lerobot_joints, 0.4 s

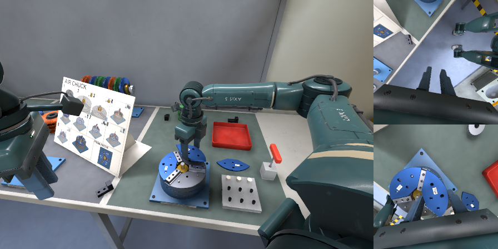R joints 91 66 -97 105 -91 84 24, 438 -328 110, 0 0 -100, 27 -96 0, 57. L joints 123 19 -106 101 -60 81 -31, 399 31 259, 0 0 -100, -96 27 0, 22. Torso joints 422. Base. Head -37 34. Camera 100 -53 518, 66 -50 -57, -60 -80 0
{"right_j1.pos": 91.1, "right_j2.pos": 65.8, "right_j3.pos": -96.6, "right_j4.pos": 105.4, "right_j5.pos": -91.0, "right_j6.pos": 84.3, "right_j7.pos": 24.2, "right_grip.pos": 52, "left_j1.pos": 123.2, "left_j2.pos": 19.2, "left_j3.pos": -106.4, "left_j4.pos": 101.0, "left_j5.pos": -60.1, "left_j6.pos": 80.7, "left_j7.pos": -30.8, "left_grip.pos": 20, "t1.pos": 422.0, "forward.pos": 0.0, "left.pos": 0.0, "turn_left.pos": 0.0, "pan.pos": -37.1, "tilt.pos": 34.5}

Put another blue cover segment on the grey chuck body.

{"right_j1.pos": 90.2, "right_j2.pos": 65.8, "right_j3.pos": -97.0, "right_j4.pos": 105.6, "right_j5.pos": -91.7, "right_j6.pos": 83.8, "right_j7.pos": 24.8, "right_grip.pos": 43, "left_j1.pos": 123.2, "left_j2.pos": 19.3, "left_j3.pos": -106.4, "left_j4.pos": 101.0, "left_j5.pos": -60.1, "left_j6.pos": 80.7, "left_j7.pos": -30.8, "left_grip.pos": 20, "t1.pos": 422.0, "forward.pos": 0.0, "left.pos": 0.0, "turn_left.pos": 0.0, "pan.pos": -37.1, "tilt.pos": 34.5}
